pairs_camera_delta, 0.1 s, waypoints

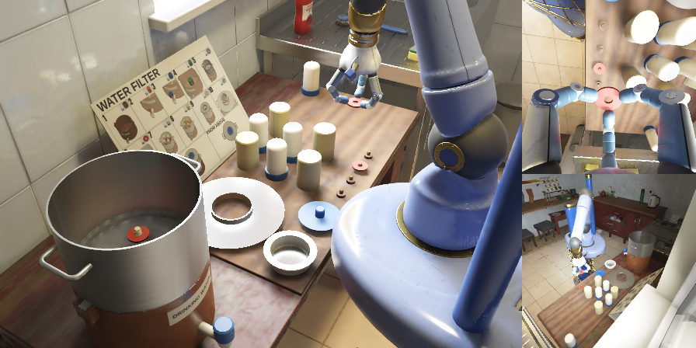R 220 -167 1176, 1 78 63, -60 -50 62, 32, tips 0 -26 133, 21 12 132, -20 11 132. Base. Camera 805, -1 -79 -62

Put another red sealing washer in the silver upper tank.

position x=-32 y=-2 z=-32 rotation rx=-0.6 ry=-3.5 rz=-2.8 grip=-15 thumb thumb_x=+0 thumb_y=+3 thumb_z=-1 index index_x=-4 index_y=-2 index_z=-2 middle middle_x=+4 middle_y=-3 middle_z=-2 | base forward=+0 left=+0 turn_left=+0.0
